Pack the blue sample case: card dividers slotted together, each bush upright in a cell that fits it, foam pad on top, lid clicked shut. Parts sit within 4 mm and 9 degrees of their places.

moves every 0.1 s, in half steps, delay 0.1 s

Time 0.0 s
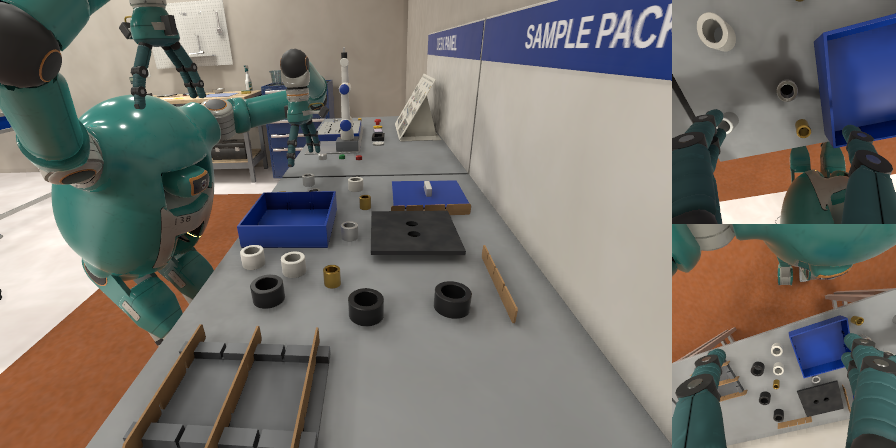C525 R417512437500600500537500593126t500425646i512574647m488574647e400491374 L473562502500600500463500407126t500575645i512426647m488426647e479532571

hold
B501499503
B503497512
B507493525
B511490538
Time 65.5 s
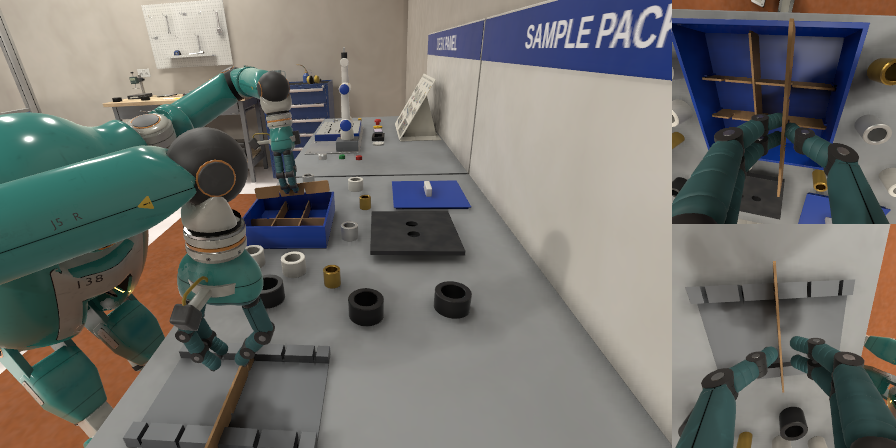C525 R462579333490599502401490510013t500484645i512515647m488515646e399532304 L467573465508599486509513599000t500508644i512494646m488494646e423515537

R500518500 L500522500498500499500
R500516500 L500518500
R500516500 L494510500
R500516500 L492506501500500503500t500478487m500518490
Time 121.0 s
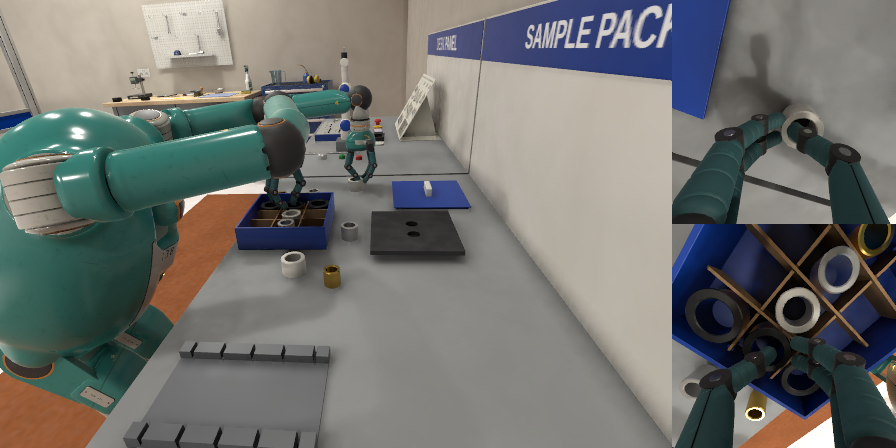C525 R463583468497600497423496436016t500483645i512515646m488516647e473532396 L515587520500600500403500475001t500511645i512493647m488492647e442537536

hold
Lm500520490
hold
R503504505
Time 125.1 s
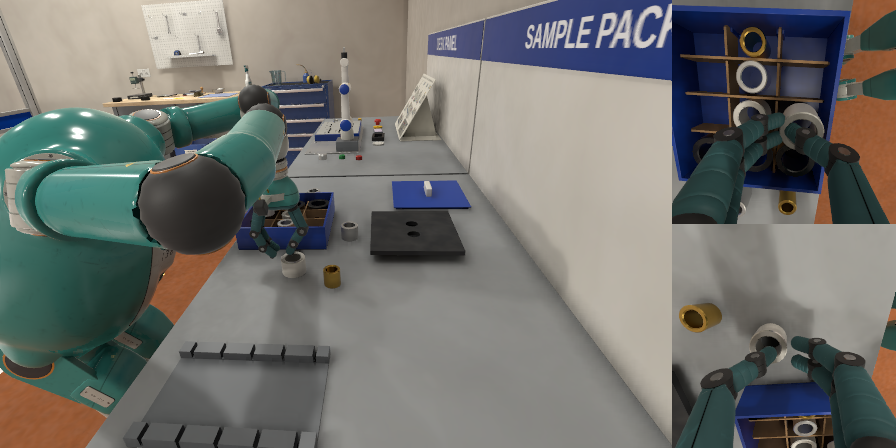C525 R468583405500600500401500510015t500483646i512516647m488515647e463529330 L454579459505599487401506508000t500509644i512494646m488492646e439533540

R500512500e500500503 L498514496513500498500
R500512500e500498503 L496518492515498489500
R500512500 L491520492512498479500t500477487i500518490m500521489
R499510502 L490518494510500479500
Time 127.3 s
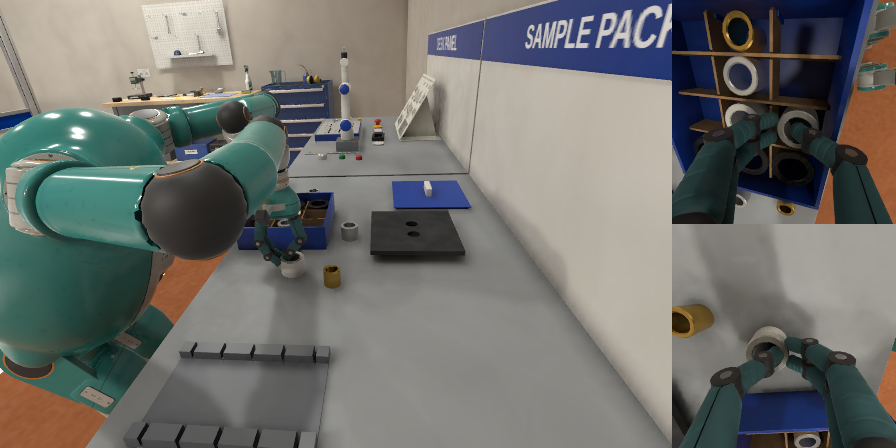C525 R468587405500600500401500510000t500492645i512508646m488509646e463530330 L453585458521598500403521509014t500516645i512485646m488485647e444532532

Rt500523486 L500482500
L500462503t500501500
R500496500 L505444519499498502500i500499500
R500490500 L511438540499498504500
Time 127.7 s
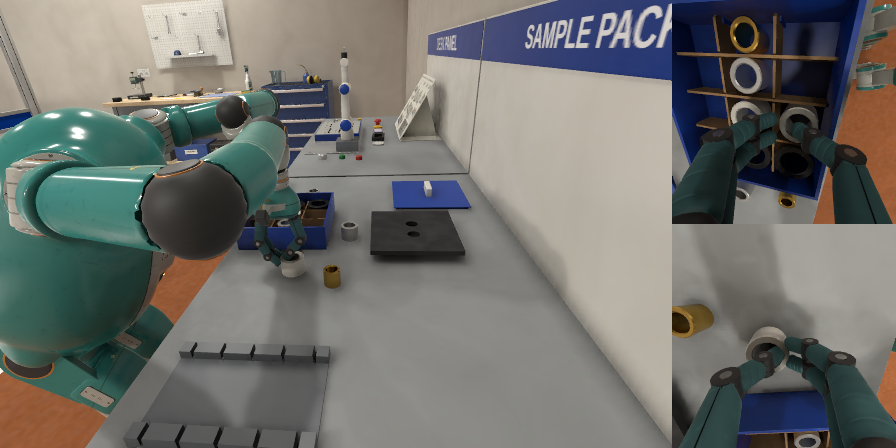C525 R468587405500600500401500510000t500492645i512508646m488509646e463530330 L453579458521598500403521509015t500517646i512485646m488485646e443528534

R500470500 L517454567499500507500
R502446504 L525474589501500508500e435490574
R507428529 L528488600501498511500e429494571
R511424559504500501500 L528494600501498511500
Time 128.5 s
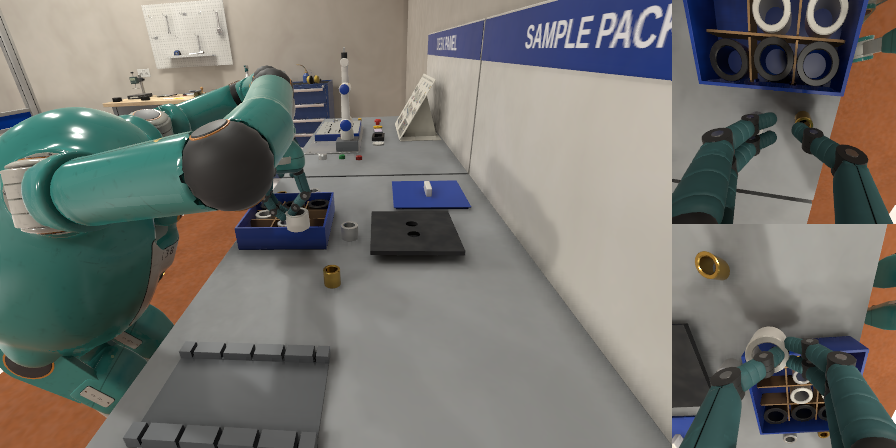C525 R472570426499600506400498509000t500492645i512508646m488509646e472524352 L463570495507600499401507507016t500517646i512484646m488485646e417526558

R523506616510500501500 L523500587501500508500
R520504606510500501500 L521500575499500507500e474496512
R517504579508500499500 L516500555500498506500e484494507
R510502550 L512500536e492498504
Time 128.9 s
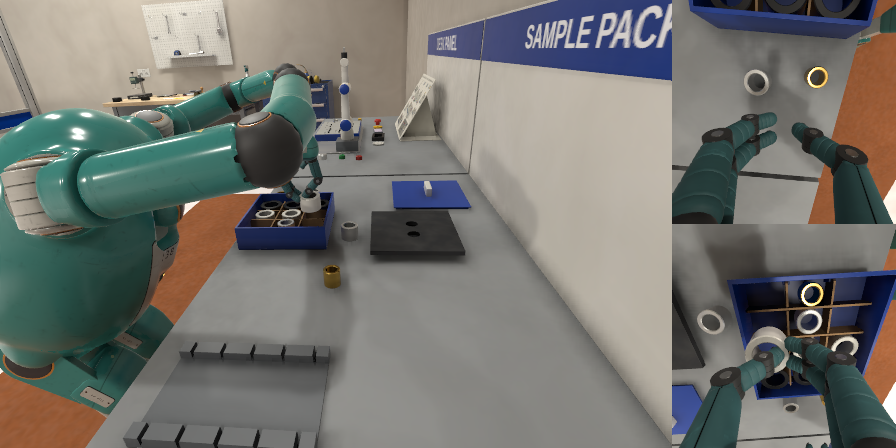C525 R476571448497599512401496509000t500492645i512508646m488509646e475525368 L468570512501600499400502506016t500517646i512484646m488485646e412526561

R505502522504500498500 L507500516e497496500
Le500500500
hold
R500500500 L498502499502500501500
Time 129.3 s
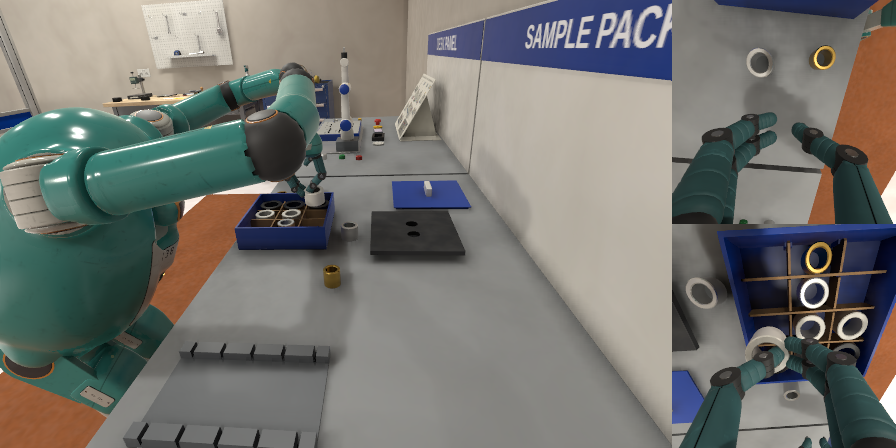C525 R477571455498599515400497509000t500492645i512508646m488509646e475526373 L469570517500600499400500506016t500517646i512484646m488485646e410526561

hold
hold
hold
R501514498502498501500
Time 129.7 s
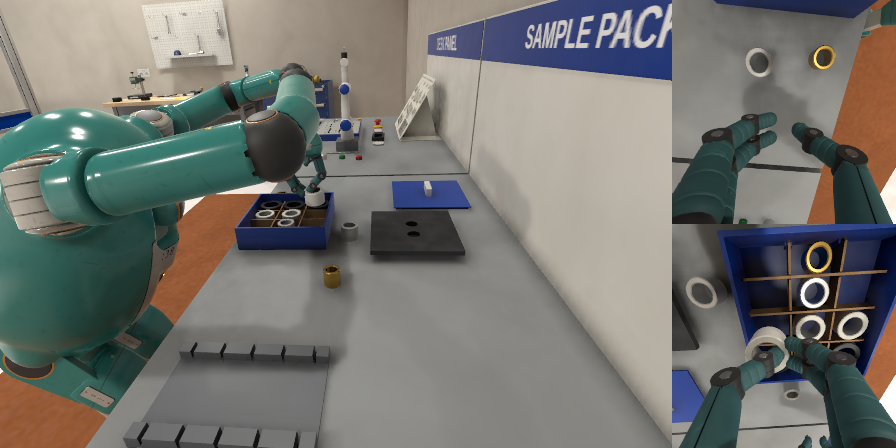C525 R477571455498599515400497509000t500492645i512508646m488509646e475526373 L469570517500600500400500506016t500517646i512484646m488485646e411526561

R501528498
R501530498502500501500
R500524500
R500518500
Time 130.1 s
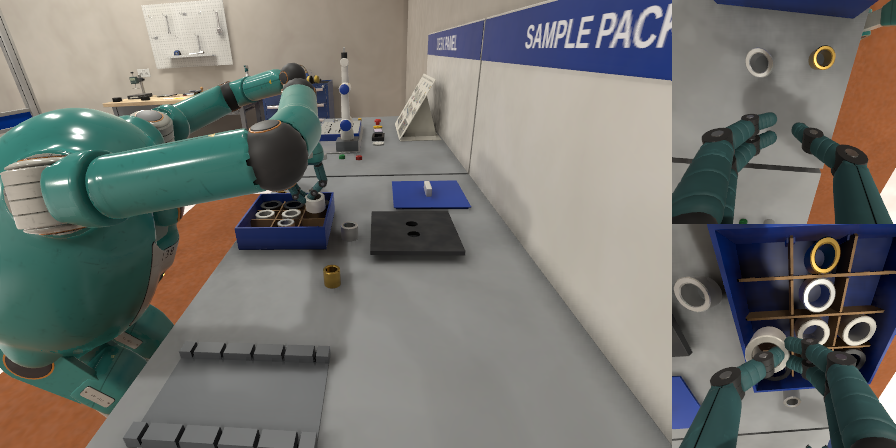C525 R477576455497599516400496508000t500492645i512508646m488509646e476529372 L469570517500600500400500506016t500517646i512484646m488485646e411526561

R498514499
R500508494
R499504492
R500508497494500500500
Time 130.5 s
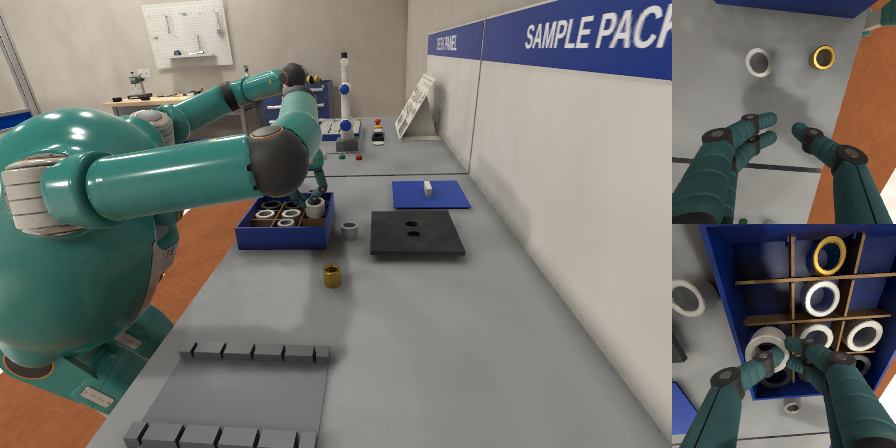C525 R477579454497599516400496508000t500492645i512508646m488509646e476531371 L469570517500600500400500506016t500517646i512484646m488485646e411526561

R503514503487500502500
R506518508485500511500
R509520508487498518500
R510520506490498521500
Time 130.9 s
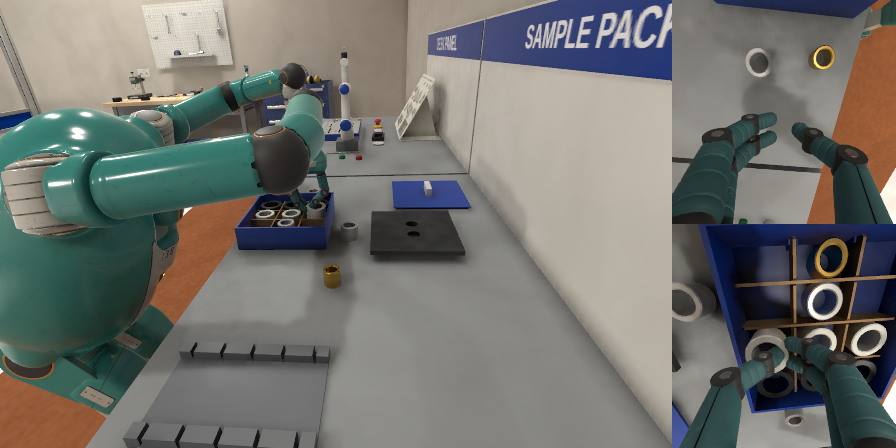C525 R478582455489599507401489508000t500492645i512508646m488509646e476532377 L469570517500600500400500506016t500517646i512484646m488485646e411526561

R509516505491500516500
R506508502495500509500
hold
R500500500
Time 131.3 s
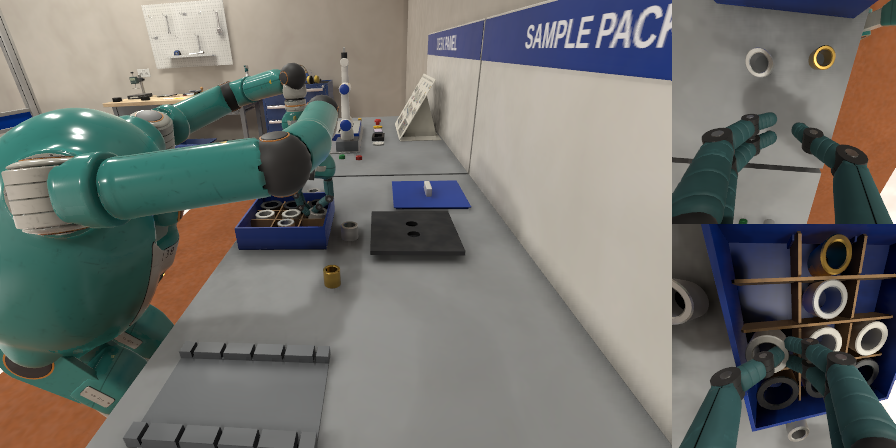C525 R479584455481598503402481509000t500492645i512508646m488509646e476534381 L469570517500600500400500506016t500517646i512484646m488485646e411526561

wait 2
Rt500512494i500490495m500489495
Rt500500499i500499500m500499500
Rt500499500i500501500m500501500
Rt500498500i500503500m500503500
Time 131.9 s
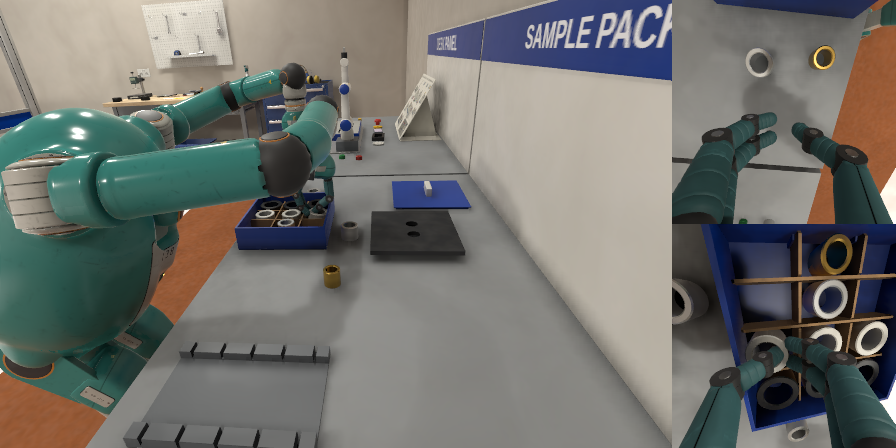C525 R479584455482598503402481509001t500491645i512508646m488509646e476534381 L469570517500600500400500506016t500517646i512484646m488485646e411526561

Rt500498500i500504500m500504500
Rt500495500i500505500m500506500
Rt500495500i500504500
hold
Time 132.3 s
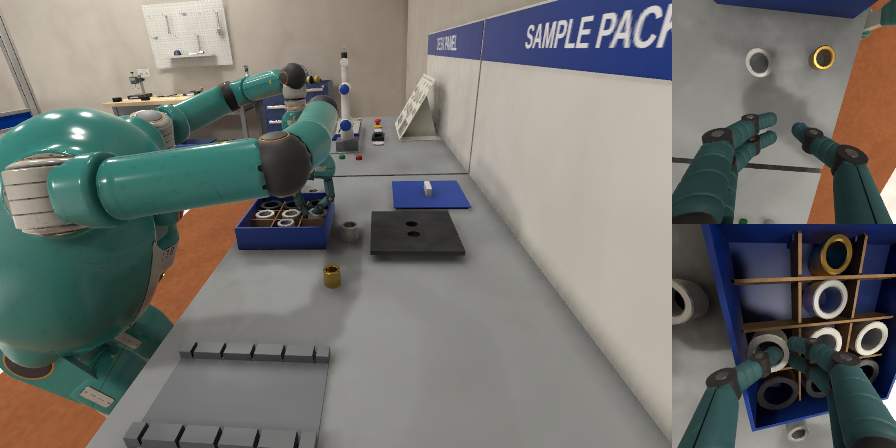C525 R479584455482598503402481509008t500487645i512513647m488513646e476534381 L469570517500600500400500506016t500517646i512484646m488485646e411526561

Rm500501500
Ri500501500
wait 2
R500488500
R500466500e499478504
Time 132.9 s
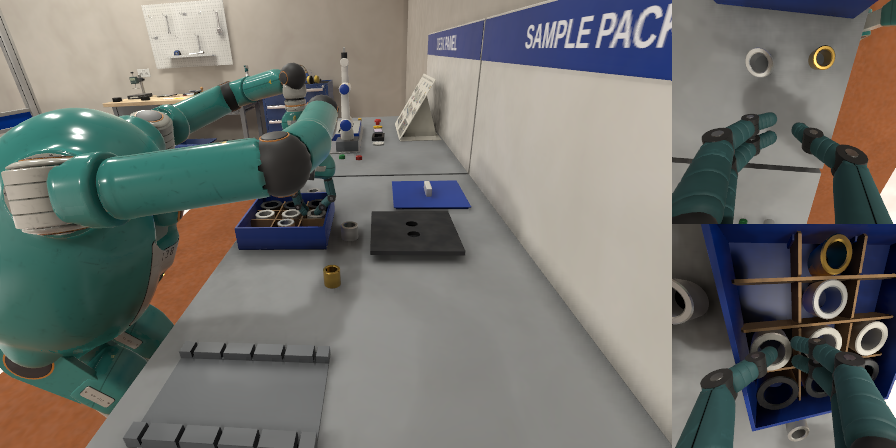C525 R479584455482598503402481509015t500484645i512515646m488516647e476534381 L469570517500600500400500506016t500517646i512484646m488485646e411526561

R507448495498512499500t500499500e497462500
R522442487494532495500
R538456477491550492500 L506502492
R546486471489564491500 L515510479500502500500
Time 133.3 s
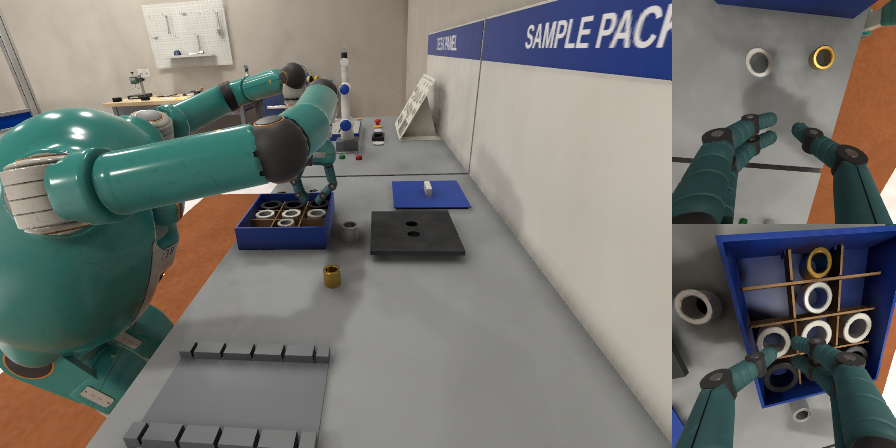C525 R481575454484599503403484520015t500483645i512515646m488516647e475527380 L469570517500600500400500506016t500517646i512484646m488485646e411526561

R550506469488572490500 L528514464500504500500
R550512469491574489500 L541520448500504500500
R547514469493570489500e499490476 L545522441500504500500
R544514469495564488500e498488477 L543522442500504500500
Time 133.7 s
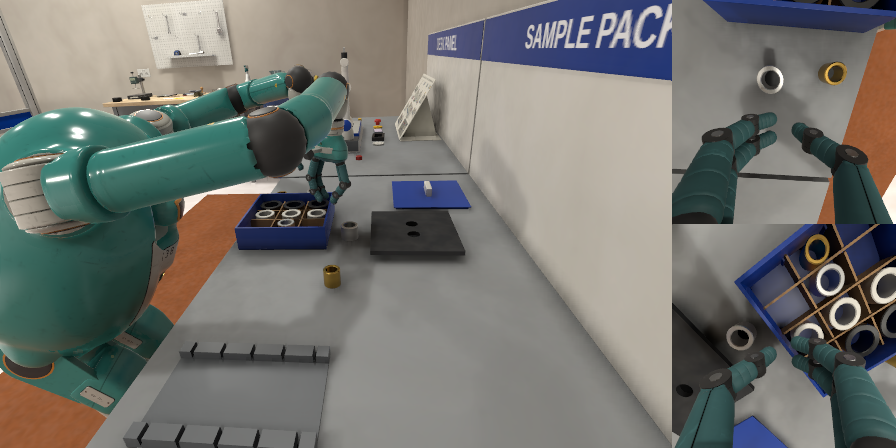C525 R493574447493600501429494571016t500483645i512515646m488516647e475524374 L476574508500600500400500508016t500517646i512484646m488485646e423530555

R536510476496552489500 L534518453
R524508487498538493500 L524512468500502497500
R512506492500522497500 L511508483
R505502497 L505502494
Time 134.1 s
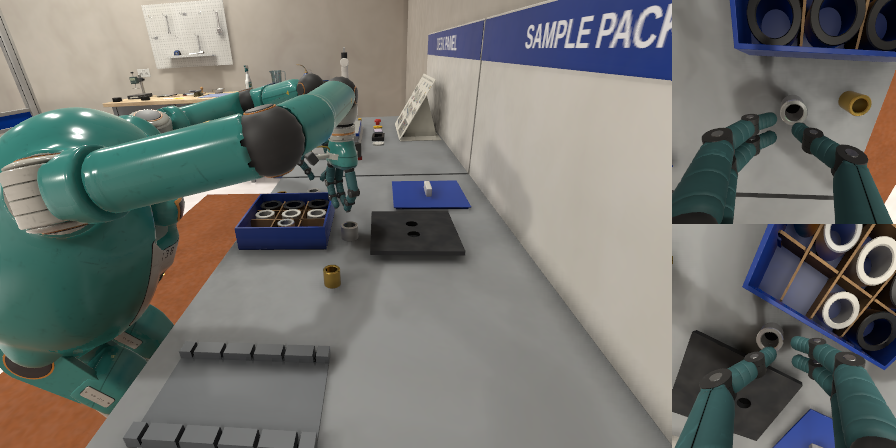C525 R500577442499600500456499590016t500483645i512515646m488516647e475524372 L482577499500600500400500510016t500517646i512484646m488485646e429532550

L501500498500500500500
hold
hold
hold
R498516499t500501500i500499500m500499500 L499516502t500498499i500501500m500501500
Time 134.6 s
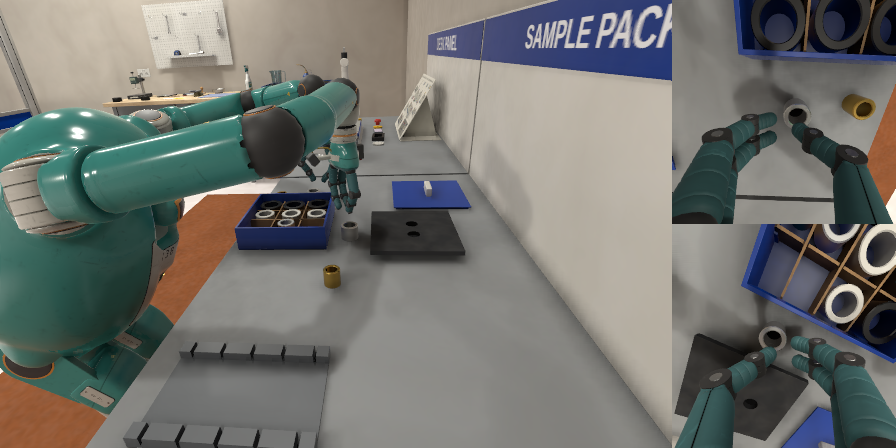C525 R500577442500600500459500591016t500483645i512515646m488516647e475524372 L483577498500600500401500510016t500517646i512484646m488485646e430532549

R498534499498500499500t500506498i500495498m500495498 L497532500t500493498i500504499m500504499
R500540500t500502499i500498499m500498499 L497538500t500497499i500501500m500501500
R499534502t500507497i500495498m500495498 L499532502t500494498i500505499m500505499
R500528500t500500501i500500501m500500501 L499528502t500502501i500500501m500499501
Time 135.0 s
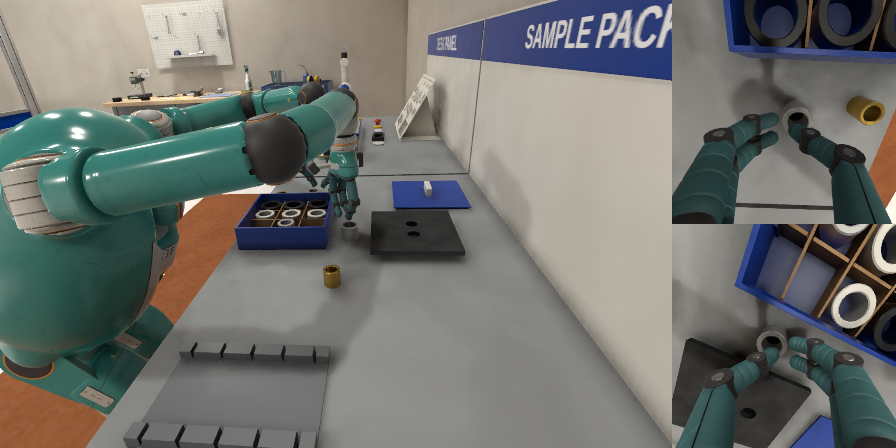C525 R500582442500600500459501591009t500487644i512513645m488513645e476527372 L482583498500600500401500510010t500513644i512486646m488487646e429534550

R500524500t500504499i500497499m500497499 L499524502
R500514500t500508497i500494498m500494498 L500514500
R500504500t500496502i500503501m500502501 Li500499500m500499500
R500500500m500504502
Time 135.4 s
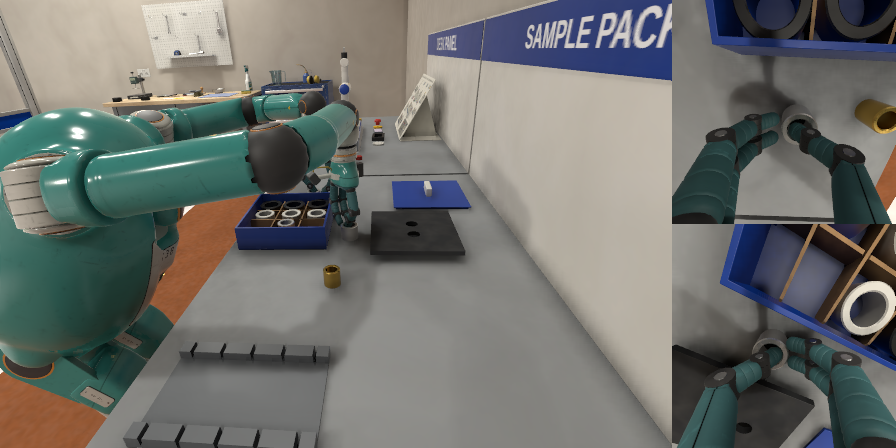C525 R500587442500600500459500591002t500491643i512510645m488510645e476529372 L482587499500600500401500510011t500514645i512487647m488486647e429537550

Rt500492503i500505502m500505502
Rt500502501i500498501m500498501 Lt500497500i500504500m500504500
Rt500505500i500496500m500496500 Lt500496500i500505500m500505500
Rt500506500i500495500m500495500 Lt500496500i500505500m500505500
